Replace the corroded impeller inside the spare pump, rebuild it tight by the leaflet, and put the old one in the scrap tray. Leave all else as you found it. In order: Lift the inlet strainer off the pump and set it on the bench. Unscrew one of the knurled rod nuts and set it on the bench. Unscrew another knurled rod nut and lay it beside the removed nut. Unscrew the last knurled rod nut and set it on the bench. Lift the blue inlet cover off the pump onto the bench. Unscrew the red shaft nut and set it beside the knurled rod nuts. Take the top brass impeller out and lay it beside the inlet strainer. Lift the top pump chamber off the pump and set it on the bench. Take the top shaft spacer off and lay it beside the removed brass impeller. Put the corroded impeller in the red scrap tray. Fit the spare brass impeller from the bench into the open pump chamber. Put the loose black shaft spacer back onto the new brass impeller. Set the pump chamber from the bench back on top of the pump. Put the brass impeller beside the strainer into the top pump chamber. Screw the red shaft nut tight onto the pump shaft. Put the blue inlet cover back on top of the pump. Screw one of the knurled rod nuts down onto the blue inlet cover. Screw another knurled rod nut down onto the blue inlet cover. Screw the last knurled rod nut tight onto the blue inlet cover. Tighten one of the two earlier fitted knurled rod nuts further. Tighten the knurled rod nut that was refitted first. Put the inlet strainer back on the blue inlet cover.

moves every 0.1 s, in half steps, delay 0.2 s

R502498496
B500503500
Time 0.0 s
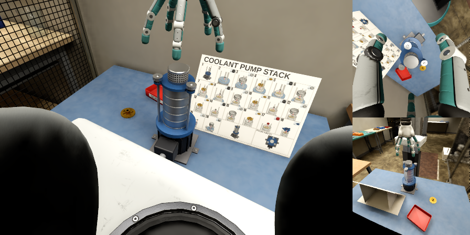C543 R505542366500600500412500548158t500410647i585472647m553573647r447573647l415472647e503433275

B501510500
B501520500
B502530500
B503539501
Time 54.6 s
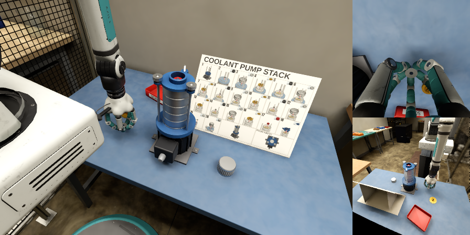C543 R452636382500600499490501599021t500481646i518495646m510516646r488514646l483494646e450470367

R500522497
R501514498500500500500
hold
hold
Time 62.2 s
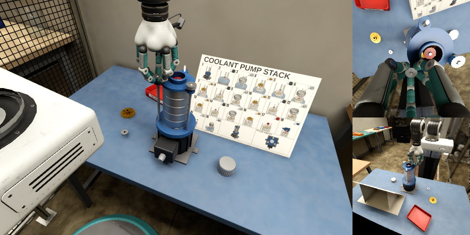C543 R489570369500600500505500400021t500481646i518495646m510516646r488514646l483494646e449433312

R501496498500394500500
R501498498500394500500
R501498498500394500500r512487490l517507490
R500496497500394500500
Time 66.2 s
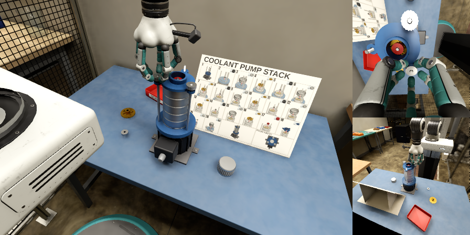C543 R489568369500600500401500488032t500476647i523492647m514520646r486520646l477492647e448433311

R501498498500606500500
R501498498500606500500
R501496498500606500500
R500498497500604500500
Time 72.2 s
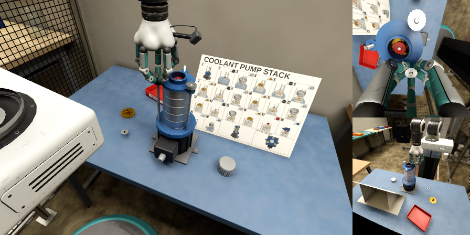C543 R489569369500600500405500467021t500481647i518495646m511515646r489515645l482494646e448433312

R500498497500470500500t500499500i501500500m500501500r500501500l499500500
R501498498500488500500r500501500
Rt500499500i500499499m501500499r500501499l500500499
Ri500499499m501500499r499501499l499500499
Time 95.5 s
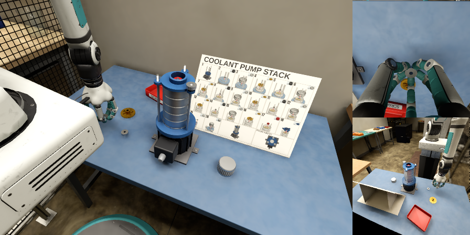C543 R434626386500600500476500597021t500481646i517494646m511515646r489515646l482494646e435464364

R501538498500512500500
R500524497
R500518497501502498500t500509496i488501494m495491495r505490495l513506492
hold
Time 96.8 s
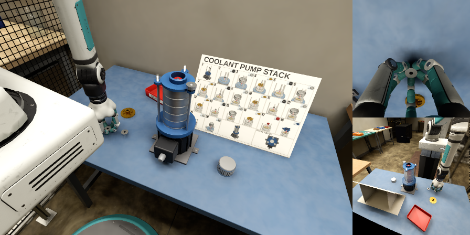C543 R434643386500600500496500600022t500481646i518494646m511515646r488515646l482494646e435479373

Rt500499500i500500499m501501500r499501500l499500500
Ri501500500
Rt500497500i503499500m502502500r498502500l497499500
Rt500493500i507498500m504505500r496505500l494498500
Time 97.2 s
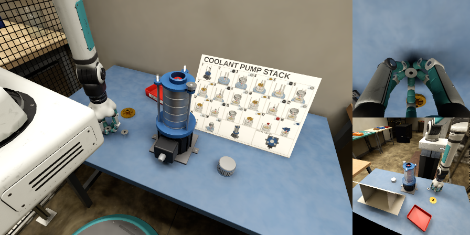C543 R434643386500600500499500600025t500479647i519494646m512517646r488517647l480493647e435479373

Rt500491500i509497500m506508500r494508500l491497500
Rt500492500i508497500m505507500r495507500l492498500
Rr497505500
R500488497l497499500
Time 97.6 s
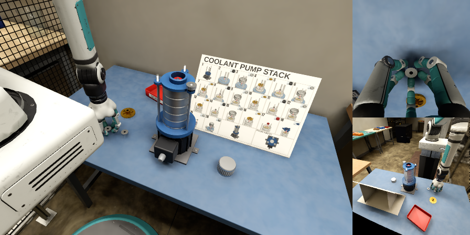C543 R434643386500600500499500600033t500475647i523492646m514519646r485519647l477492647e435479373

R500474497t500502500i500500501m499500501r501499500l502500500
R501466498502506501500t500505500i497501501m497497501r503496500l505501500
R501462498502514501500i496502500m497496500
R500446497500530500500t500503499i497501499m498497499r502498499l503501499
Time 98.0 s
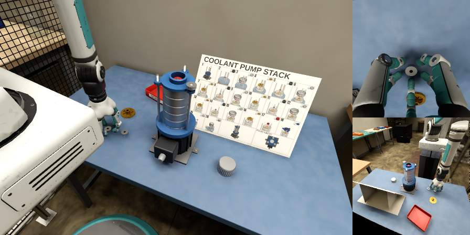C543 R434640386500600500499500600046t500469647i530490646m518525646r482525647l470490647e435477372

R501428498500546500500t500507497i491503496m495492496r505493496l509503496
R501410498500560500500t500501500i499501500m500499500r500499500l500501500
R501398496500570500500t500499501i500500501r499501501
R500394497500572500500l496499502
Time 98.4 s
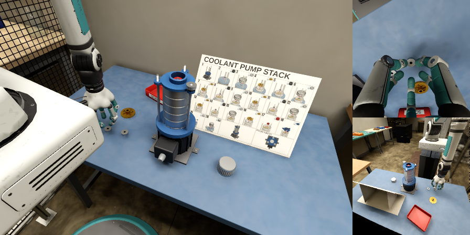C543 R434631386500600500516500599037t500474646i526491646m516522646r484522646l475492646e435466365

R501394498499574502500
R501394498499574502500
R503392497498574499500
R507394495498578499500
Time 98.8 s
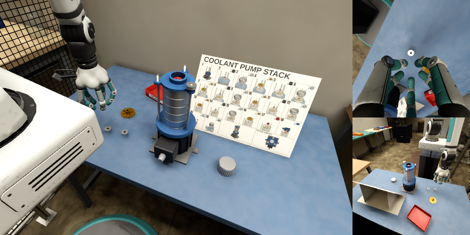C543 R434606386500600501568500573036t500474647i525492646m515521646r484521646l475492647e435449348

R515394495499582502500
R530398489499586502500
R544404483500592500500
R559418477498596499500
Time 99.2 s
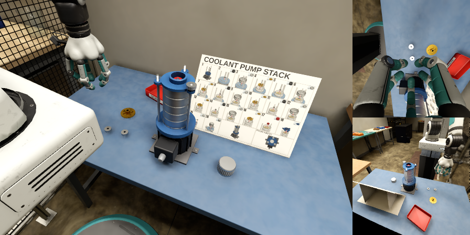C543 R436583386500600500597500523036t500474647i525492646m516521647r484521646l475492647e436437327

R572430475497596500500
R584444473500592500500
R594458468500588500500
R599472464498582499500
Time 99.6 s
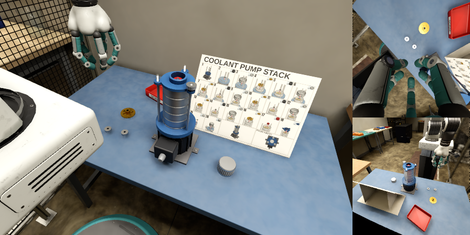C543 R448565381499600500589501455036t500474647i525492646m516521647r484521646l475492647e438431309

R601482466498578499500
R603486467498576499500
R604488465498574499500
R602488464498574499500
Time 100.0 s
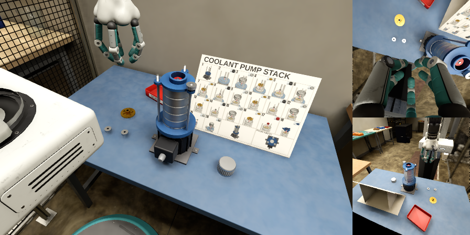C543 R468558374499600501545501411036t500474647i525492646m516521647r484521646l475492647e439430301

R602488464498574499500
R604488465498574499500
R602488464498572499500
R591496468497564497500
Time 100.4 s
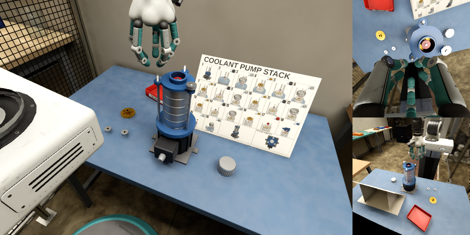C543 R490555367499600501490501400036t500474647i525492646m516521647r484521646l475492647e442431302

R576506473497554497500
R548516484500534497500
R522522493500516497500
R505518497
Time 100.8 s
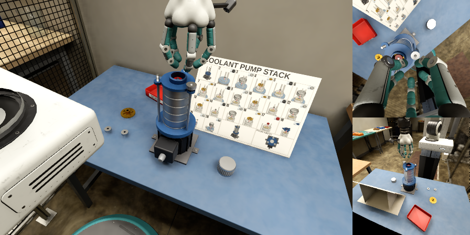C543 R509554360499600500445499417036t500474647i525492646m516521647r484521646l475492647e449432305

hold
hold
R500498497
hold
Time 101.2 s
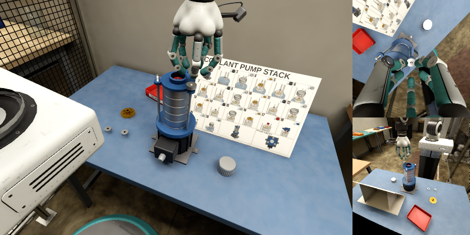C543 R512558360500600500439500421036t500474647i525492646m516521647r484521646l475492647e451432307

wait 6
R500512497502500501500
R500526497
R500540497
R498544499
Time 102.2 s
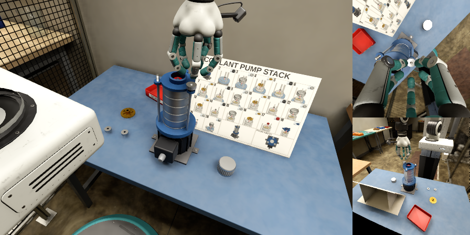C543 R512559360500600500439500421036t500474647i525492646m516521647r484521646l475492647e452433307

R500536500
R500526497t500502500i499501500m499499500r501499500l502500500
R500514497t500505500i496502500m497496500r503497500l505501500
R500508497t500505500l503501501
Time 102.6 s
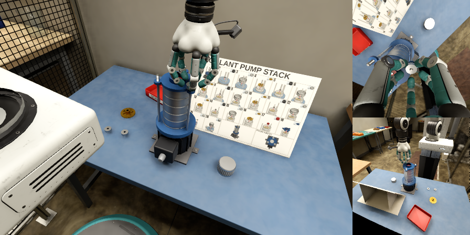C543 R512567360500600500439500421036t500474647i525492646m516521647r484521646l475492647e457434311

R498504499t500505500i495501500m497496500r503496500l499501501
Rt500505500i495501500m497496500r502496500l496500501
Rt500505500i495501500m499500500r502496500
Rt500501499i499500499m498499499r500499500l499500501
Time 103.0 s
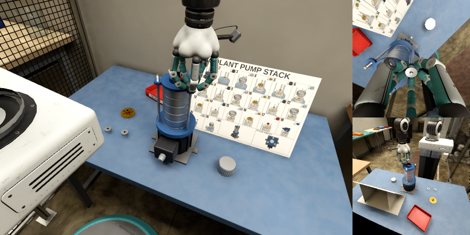C543 R512569360500600501439500421028t500479647i521494647m513518647r487519646l481493646e458435312

Rt500506497i493502496m495493496r505494496l506502498
Rt500510494i487504492m491487492r509488492l513504494
Rt500513493i483506490m488484489r511485490l516506491
R498500496500488500500
R498500496500470500500
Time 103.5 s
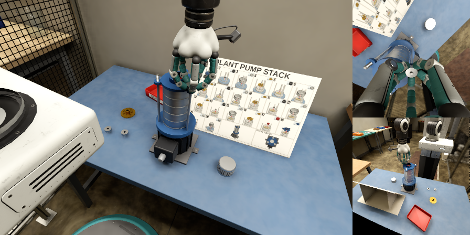C543 R512570360500600501439500421023t500481646i518494646m512516647r488516646l482493645e458435312

R498500496500446500500l514507492
R498500496498426499500i484504491m490485490l513509492
R498500496498410499500
R500500497500398500500
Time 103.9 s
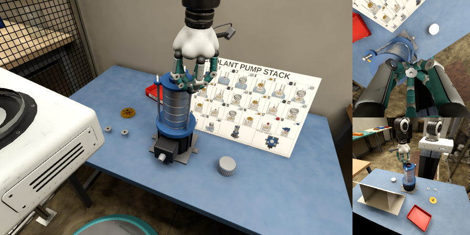C543 R512570360499600501465501406022t500482646i518495646m510516646r487515646l483492645e458435312

R500500497500394500500i484503491m492484490r512488490l514509491
R500500497500394500500
R500500497500394500500
R500500497500394500500
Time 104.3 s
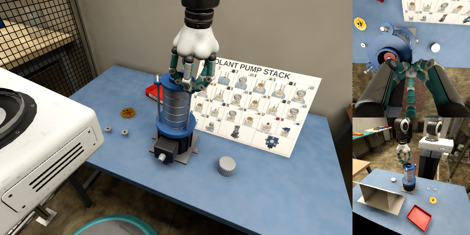C543 R512570360500600500538500408022t500482646i518495646m511516646r488515646l483493645e458435313

R500500497501394498500
R500498497502394501500
R500498497500394500500
R501500498500394500500
